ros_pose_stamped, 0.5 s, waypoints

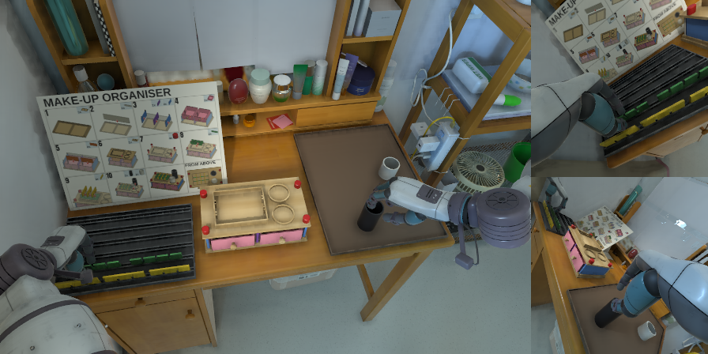R 531 -7 890, 38 8 -92, 80 48 37, 12, tips 21 35 153, 23 81 155, 9 55 93. L 700 660 793, 1 0 -100, -97 23 -1, 11, tips 22 -43 154, 30 -74 155, 6 -74 155. Base. Camera 223 442 1605, 55 -26 -79, -39 -92 4
right_pose: {position: {x: 0.5314, y: -0.0069, z: 0.8896}, orientation: {x: 0.492, y: 0.848, z: 0.133, w: 0.147}}
right_gripper: {position: 0.0121}
right_thumb: {thumb_x: 0.0215, thumb_y: 0.0351, thumb_z: 0.1534}
right_index: {index_x: 0.0234, index_y: 0.0807, index_z: 0.1553}
right_middle: {middle_x: 0.0087, middle_y: 0.0545, middle_z: 0.0927}
left_pose: {position: {x: 0.7001, y: 0.6596, z: 0.7928}, orientation: {x: -0.620, y: 0.785, z: -0.002, w: 0.005}}
left_gripper: {position: 0.0108}
left_thumb: {thumb_x: 0.0216, thumb_y: -0.0426, thumb_z: 0.1536}
left_index: {index_x: 0.0297, index_y: -0.0737, index_z: 0.1547}
left_middle: {middle_x: 0.0056, middle_y: -0.0739, middle_z: 0.1546}
base: {forward: 0.0000, left: 0.0000, turn_left: 0.000}

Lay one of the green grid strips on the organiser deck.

right_pose: {position: {x: 0.5312, y: -0.0072, z: 0.8898}, orientation: {x: 0.492, y: 0.848, z: 0.133, w: 0.147}}
right_gripper: {position: 0.0124}
right_thumb: {thumb_x: 0.0216, thumb_y: 0.0358, thumb_z: 0.1526}
right_index: {index_x: 0.0234, index_y: 0.0806, index_z: 0.1553}
left_pose: {position: {x: 0.7002, y: 0.6600, z: 0.7909}, orientation: {x: -0.620, y: 0.785, z: -0.001, w: 0.006}}
left_gripper: {position: 0.0000}
left_thumb: {thumb_x: 0.0216, thumb_y: -0.0493, thumb_z: 0.1537}
left_index: {index_x: 0.0297, index_y: -0.0658, index_z: 0.1548}
left_middle: {middle_x: 0.0056, middle_y: -0.0669, middle_z: 0.1547}
base: {forward: 0.0000, left: 0.0001, turn_left: 0.000}
